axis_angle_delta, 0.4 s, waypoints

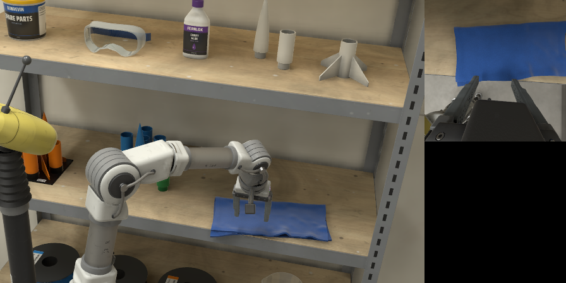R 488 59 74, 29 28 -92, 70 -72 0, 66. Camera -306 -872 930, 51 72 -47, 83 -55 6

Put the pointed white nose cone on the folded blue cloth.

position: -2.9 -1.8 1.6; rotation: 0.70 -0.72 0.03 21.6
